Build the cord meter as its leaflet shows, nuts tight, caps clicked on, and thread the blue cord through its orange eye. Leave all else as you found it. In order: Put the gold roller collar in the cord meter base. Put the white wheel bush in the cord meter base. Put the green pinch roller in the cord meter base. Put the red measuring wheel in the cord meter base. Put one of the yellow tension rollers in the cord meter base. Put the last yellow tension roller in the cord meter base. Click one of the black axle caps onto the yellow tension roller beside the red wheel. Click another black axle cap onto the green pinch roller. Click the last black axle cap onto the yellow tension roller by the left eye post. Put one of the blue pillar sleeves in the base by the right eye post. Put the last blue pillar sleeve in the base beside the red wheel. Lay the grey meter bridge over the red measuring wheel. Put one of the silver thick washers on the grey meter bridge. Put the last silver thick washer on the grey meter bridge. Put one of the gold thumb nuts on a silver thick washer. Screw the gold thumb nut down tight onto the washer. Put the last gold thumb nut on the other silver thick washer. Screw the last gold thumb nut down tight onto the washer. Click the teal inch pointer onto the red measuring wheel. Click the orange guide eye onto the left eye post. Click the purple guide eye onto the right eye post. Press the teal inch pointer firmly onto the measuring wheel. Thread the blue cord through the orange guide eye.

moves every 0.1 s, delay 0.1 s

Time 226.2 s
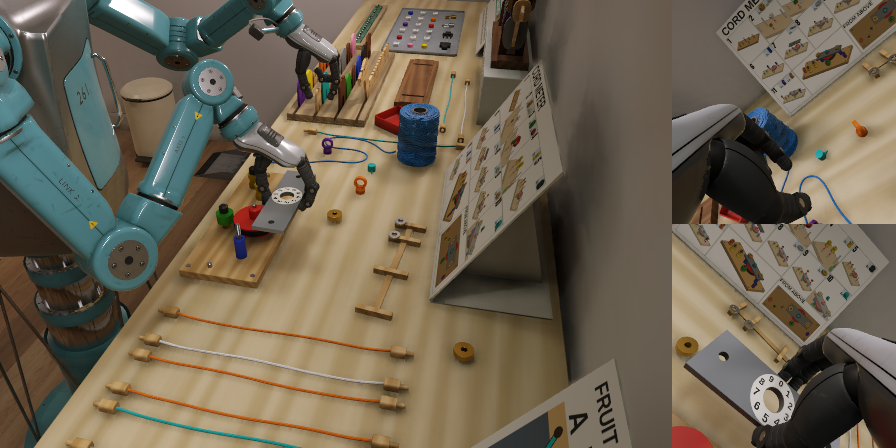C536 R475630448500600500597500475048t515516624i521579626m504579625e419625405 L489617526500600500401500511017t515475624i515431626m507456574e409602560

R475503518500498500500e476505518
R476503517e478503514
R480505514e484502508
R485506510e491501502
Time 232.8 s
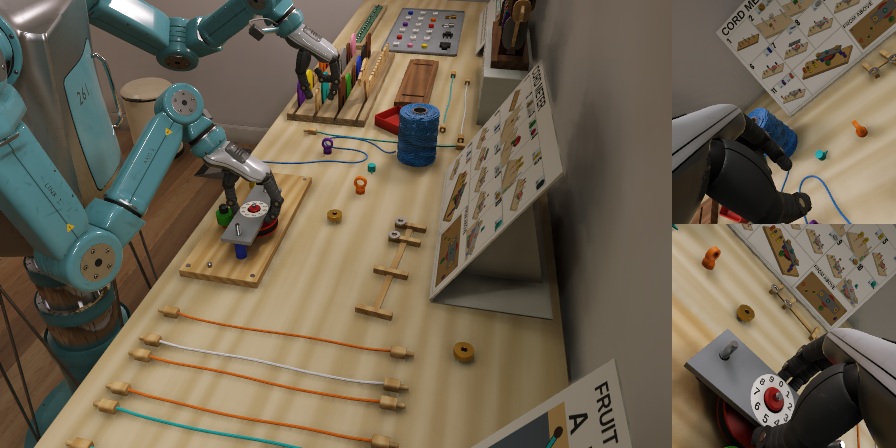C536 R460644458500600496598500478048t515515624i521578625m504579625e405629408 L489617526500600500401500511017t515475624i515431626m507456574e409603560

R500501500
hold
hold
R500501500
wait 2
Rt501515498i499490499m501495499
Rt500502500i500498500m500499500
Rt500499500i500501500m500501500
Rt500499500i500501500m500502500
Rt500499500i500502500m500502500
R500501500t500498500i500502500m500503500
Rt500497500i500503500
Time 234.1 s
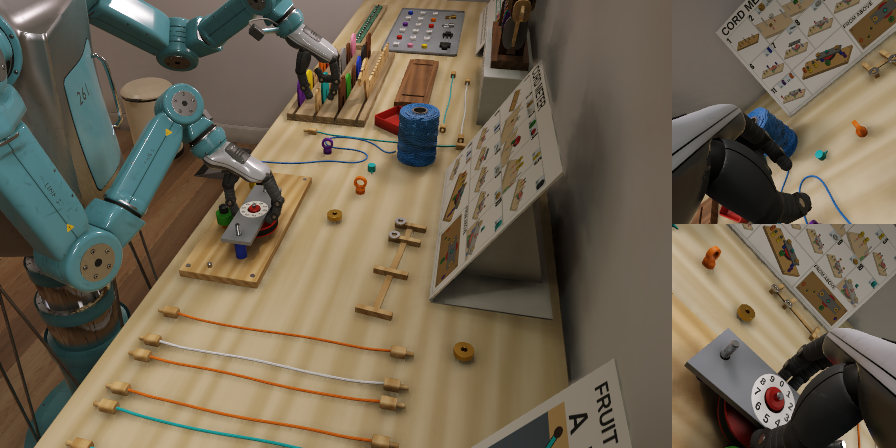C536 R460644458500600496598500478053t515513624i521581626m504581625e405629408 L489617526500600500401500511017t515475624i515431626m507456574e409603560

Ri500502500m500501500
Rt500496500i500503500m500502500
R501499500t500498500
hold
R500499500
R500499500
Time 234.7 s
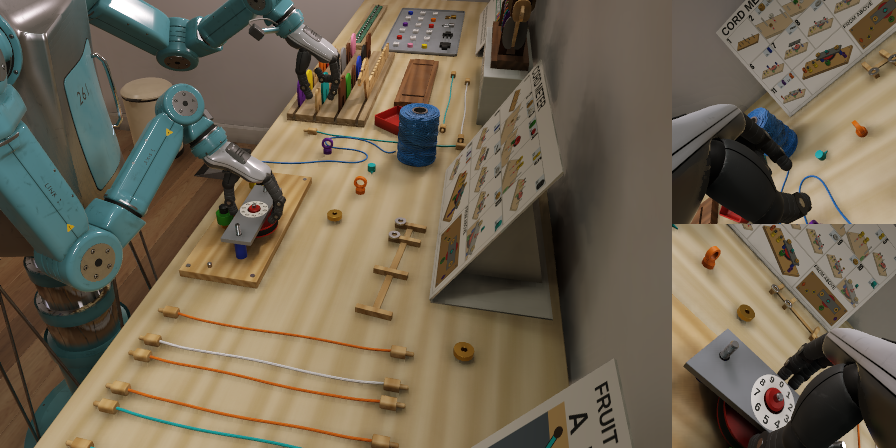C536 R461644458500600496598500478061t515509624i521585626m504585625e405629408 L489617526500600500401500511017t515475624i515431626m507456574e409603560

R500499500
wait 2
R500497500
R500494500
R501492500
